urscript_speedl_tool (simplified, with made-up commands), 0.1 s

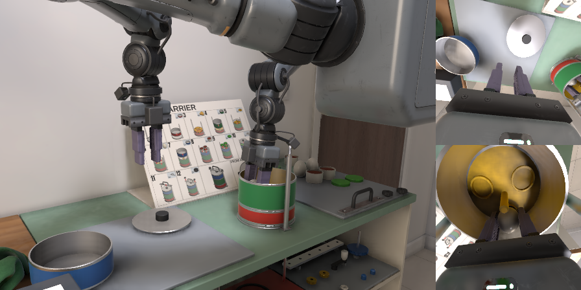R 97 336 924, -12 99 -7, 48 0 -88, 42. L -150 218 812, 0 100 0, 80 0 60, 28. Base. Camera 414, 0 23 97, 100 -1 0

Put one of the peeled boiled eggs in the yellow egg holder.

right: speedl(in_tool([0.000, 0.000, 0.000, 0.00, 0.00, 0.00]), a=5)
right: rq_move(101)
left: speedl(in_tool([0.000, 0.000, 0.000, 0.00, 0.00, 0.00]), a=5)
left: rq_move(180)
set_base([0.000, 0.000, 0.00])
